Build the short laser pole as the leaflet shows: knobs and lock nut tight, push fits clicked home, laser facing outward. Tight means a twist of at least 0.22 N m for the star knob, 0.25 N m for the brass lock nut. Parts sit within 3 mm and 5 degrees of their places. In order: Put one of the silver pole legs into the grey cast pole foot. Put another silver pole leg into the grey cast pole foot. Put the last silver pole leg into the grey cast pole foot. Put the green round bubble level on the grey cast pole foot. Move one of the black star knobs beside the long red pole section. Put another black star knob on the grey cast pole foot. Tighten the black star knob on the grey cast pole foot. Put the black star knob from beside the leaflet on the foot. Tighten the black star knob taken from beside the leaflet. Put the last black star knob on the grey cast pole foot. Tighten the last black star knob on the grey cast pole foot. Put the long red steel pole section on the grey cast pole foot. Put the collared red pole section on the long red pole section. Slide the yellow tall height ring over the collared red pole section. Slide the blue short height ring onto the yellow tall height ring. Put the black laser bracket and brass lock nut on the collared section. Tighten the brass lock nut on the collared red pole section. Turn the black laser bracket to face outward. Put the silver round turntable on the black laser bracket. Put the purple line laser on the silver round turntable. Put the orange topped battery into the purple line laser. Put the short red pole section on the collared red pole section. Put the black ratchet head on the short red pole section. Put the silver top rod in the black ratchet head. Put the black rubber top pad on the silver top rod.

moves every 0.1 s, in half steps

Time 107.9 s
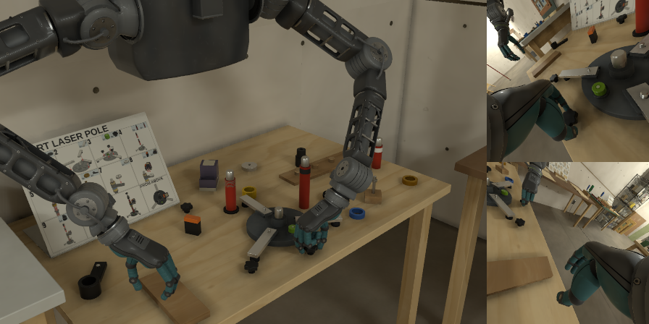C526 R449670469500600500599500484048t515515624i521578626m504578625r488579621e358562478 L538695538500600500593500536020t515478624i515428625m506457574r490459566e583591610

Lt500497500i500504500
Lt500496500i500504500
Lt500496500i500504500
Lt500501500i500499500
Lt500496499i500505499
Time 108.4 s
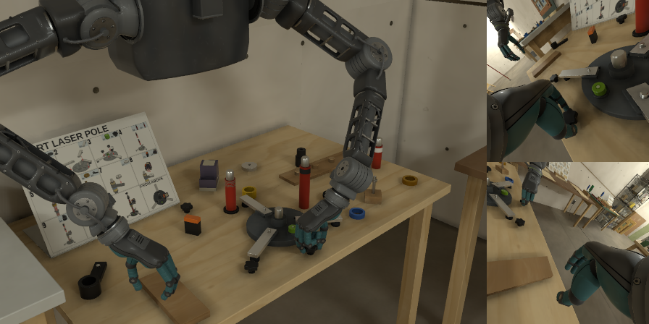C526 R449670469500600500599500484048t515515624i521578626m504578625r488579621e358562478 L538695538500600500593500536017t515476624i515430625m507457574r490459566e583591610

Lt501490498i501510498m500500497r500500497
Lt501486497i502514497
Lm500500497r500500497
Lt501485496i502514496m500500497r500500497
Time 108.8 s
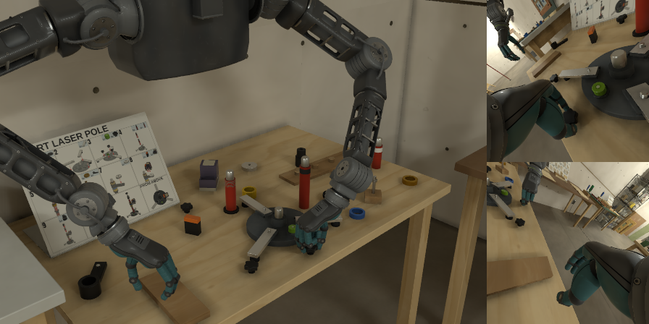C526 R449670469500600500599500484048t515515624i521578626m504578625r488579621e358562478 L538695538500600500593500536015t515474624i516433625m507457571r490459562e583591610

Lm500500497
Lm500500497r500500497
Lm500500497r500499497
hold
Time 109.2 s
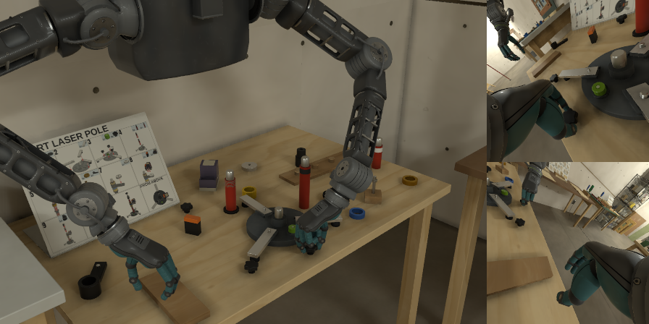C526 R449670469500600500599500484048t515515624i521578626m504578625r488579621e358562478 L538695538500600500593500536014t515474624i516433625m507457567r490459558e583591610

Lm500500497r500499498
L500492500
L502480499500502500500m500499498r500499498
L503464501500506500500
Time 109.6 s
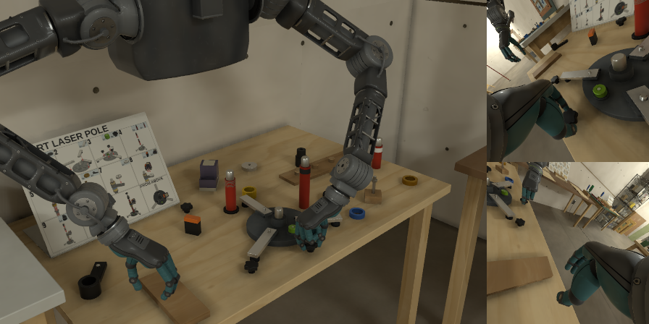C526 R449670469500600500599500484048t515515624i521578626m504578625r488579621e358562478 L538692538500600500594500535015t515474624i516433625m507456564r490458556e584590610

L501450506500508500500
L500448519500514500500
L499458536500520500500
L497472549500524500500
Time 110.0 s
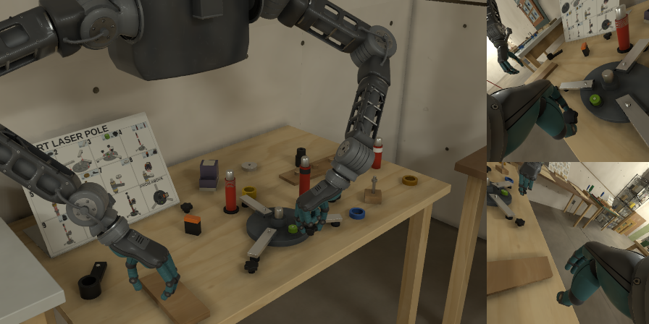C526 R449670469500600500599500484048t515515624i521578626m504578625r488579621e358562478 L538682543501600500597499524015t515474624i516433625m507456564r490457556e587584614

L496482554501526502500e509478522
L496488554501526502500e507480519
L498490553500526500500e505482520
L497492556500528500500
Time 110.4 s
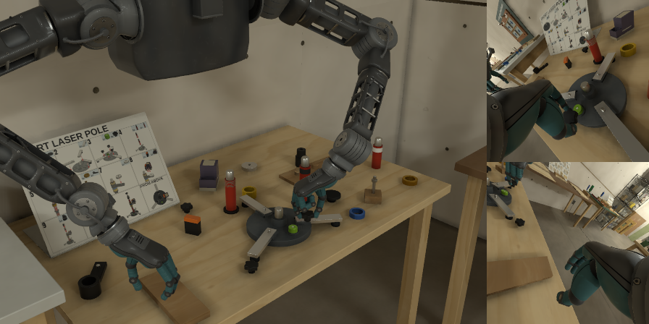C526 R449670469500600500599500484048t515515624i521578626m504578625r488579621e358562478 L538680555500600499600500504015t515474624i516433625m507456564r490457556e588580620

L497492559500528500500
L495500557503526501500
L494516555503524501500
L497524544500520500500
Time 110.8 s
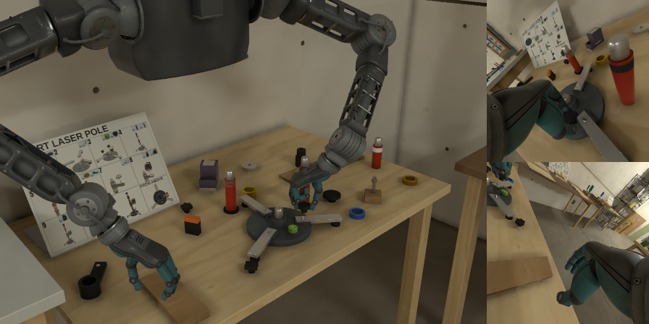C526 R449670469500600500599500484048t515515624i521578626m504578625r488579621e358562478 L537681568500600500599500484015t515474624i516433625m507456564r490457556e589578624

L499522529500514500500
L500516514
hold
hold
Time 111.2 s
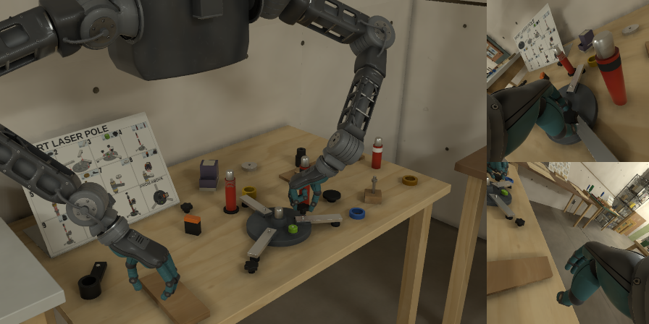C526 R449670469500600500599500484048t515515624i521578626m504578625r488579621e358562478 L536684570500600500598500480015t515474624i516433625m507456564r490457556e588579624

Lt502486497m500499499r500499500
hold
L500500500
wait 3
L501502502
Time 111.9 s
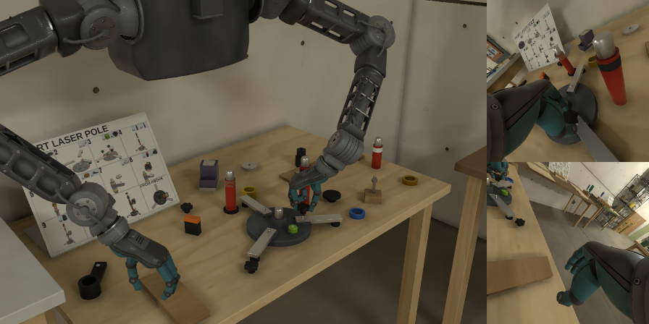C526 R449670469500600500599500484048t515515624i521578626m504578625r488579621e358562478 L537684570500600500598500480015t516474624i516433625m507455563r490456556e588579624

L501504502
L501506502
L500506500
L500506500
